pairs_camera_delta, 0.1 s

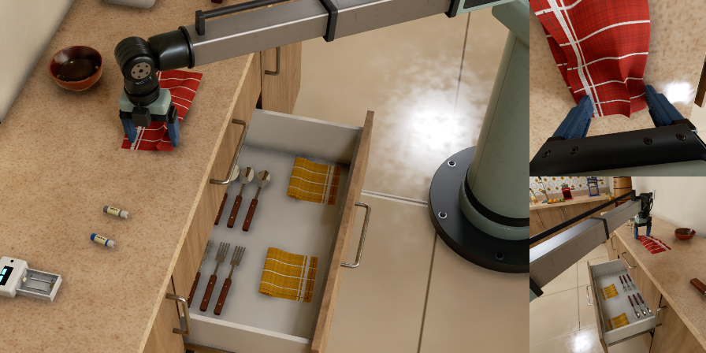R -231 -84 1756, 6 63 77, 98 10 -16, 82. Camera 1770, -1 -62 -78

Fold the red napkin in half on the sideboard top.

position x=+0 y=-3 z=-4 rotation rx=-0.1 ry=+0.2 rz=-0.2 grip=-1
